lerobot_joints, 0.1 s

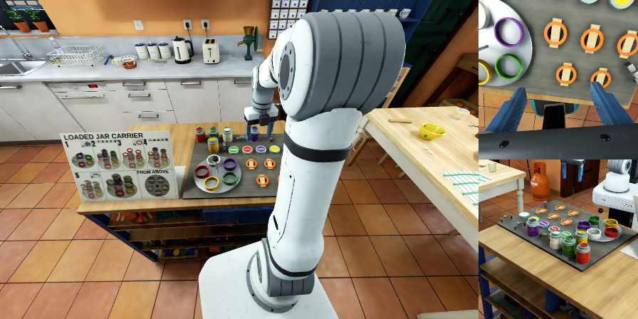R joints 14 9 109 0 62 -12, 492 -105 246, -1 0 -100, -3 -100 0, 76. Torso joints 555. Camera 0 127 686, 65 -20 -73, -29 -96 0
{"j1.pos": 13.7, "j2.pos": 9.5, "j3.pos": 109.1, "j4.pos": 0.0, "j5.pos": 61.8, "j6.pos": -11.9, "grip.pos": 69, "t1.pos": 555.0}

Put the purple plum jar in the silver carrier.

{"j1.pos": 14.2, "j2.pos": 16.3, "j3.pos": 102.9, "j4.pos": 0.0, "j5.pos": 60.6, "j6.pos": -11.4, "grip.pos": 69, "t1.pos": 555.0}
